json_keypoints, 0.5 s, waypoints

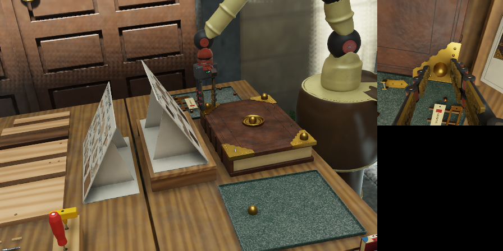R 554 -222 971, 0 0 -100, 100 -1 0, 42. Base. Camera 1263 1250 1720, -34 -82 -46, -91 42 -7
{"arm": {"points": [554.4, -221.5, 1091.1, 522.8, -221.5, 971.2, 585.2, -222.2, 971.0]}, "base": [0.0, 0.0, 0.000]}

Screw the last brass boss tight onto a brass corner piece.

{"arm": {"points": [556.3, -211.5, 1139.2, 524.9, -212.8, 1019.3, 587.3, -210.8, 1019.1]}, "base": [-0.1, 0.0, 0.000]}
